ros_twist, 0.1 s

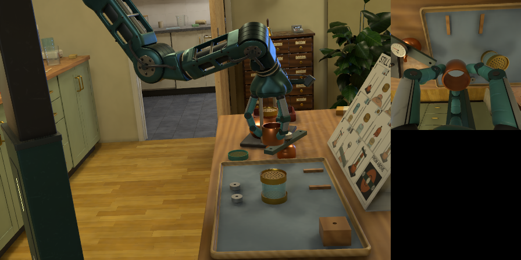R 392 -355 130, 0 0 -100, -93 -38 0, 47, tips 0 -31 152, 28 16 152, -27 16 152. Base. Camera -284 -1184 484, 46 83 -30, 86 -50 -9

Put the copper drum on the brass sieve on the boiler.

twist: {linear: {x: 0.095, y: 0.115, z: 0.159}, angular: {x: 0.06, y: -0.01, z: -0.26}}
gripper: {position: 0.032}
thumb: {thumb_x: 0.000, thumb_y: 0.000, thumb_z: 0.000}
index: {index_x: 0.000, index_y: 0.000, index_z: 0.000}
middle: {middle_x: 0.000, middle_y: 0.000, middle_z: 0.000}
cmd_vel: {linear: {x: 0.000, y: 0.000}, angular: {z: 0.00}}
